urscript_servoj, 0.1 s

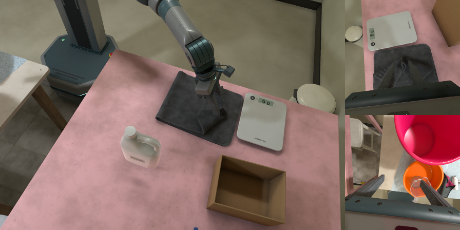R joints 101 -1 -88 58 99 -97 60, 673 74 236, 0 0 -100, 0 -100 0, 128. L joints 59 69 -41 30 48 -72 -134, 454 1001 48, 3 44 -90, 100 -7 0, 43. Torso joints 619. Camera 963 944 795, -48 -11 -87, -32 95 6
servoj([1.7683, -0.0162, -1.5445, 1.0164, 1.7329, -1.6976, 1.0461]) # right
rq_move(0) # right
servoj([1.0334, 1.1979, -0.7143, 0.5221, 0.8439, -1.2500, -2.3443]) # left
rq_move(170) # left
set_torso([0.619])

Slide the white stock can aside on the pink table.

servoj([1.7683, -0.0155, -1.5444, 1.0175, 1.7329, -1.6974, 1.0467]) # right
servoj([1.0419, 1.2169, -0.7040, 0.5693, 0.8664, -1.3267, -2.3424]) # left
rq_move(156) # left
